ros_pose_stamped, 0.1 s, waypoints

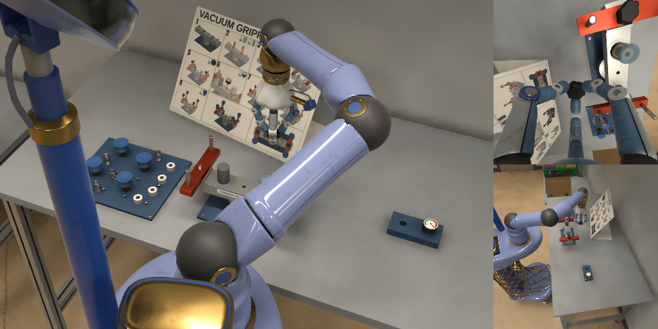R 538 -65 188, 0 0 -100, -52 85 0, 24, tips 0 -20 146, 17 9 146, -18 10 146. Base. Camera -602 -137 1145, 73 9 -68, 13 -99 1
pose: {position: {x: 0.5379, y: -0.0652, z: 0.1878}, orientation: {x: 0.270, y: -0.963, z: 0.001, w: 0.002}}
gripper: {position: 0.0241}
thumb: {thumb_x: 0.0000, thumb_y: -0.0201, thumb_z: 0.1457}
index: {index_x: 0.0172, index_y: 0.0093, index_z: 0.1462}
middle: {middle_x: -0.0179, middle_y: 0.0101, middle_z: 0.1456}
base: {forward: 0.0000, left: 0.0000, turn_left: 0.000}

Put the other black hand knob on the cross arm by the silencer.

pose: {position: {x: 0.5324, y: -0.0504, z: 0.1893}, orientation: {x: 0.344, y: -0.939, z: -0.001, w: 0.000}}
gripper: {position: 0.0094}
thumb: {thumb_x: 0.0000, thumb_y: -0.0127, thumb_z: 0.1425}
index: {index_x: 0.0079, index_y: 0.0033, index_z: 0.1420}
middle: {middle_x: -0.0066, middle_y: 0.0045, middle_z: 0.1402}
base: {forward: 0.0003, left: -0.0004, turn_left: 0.000}
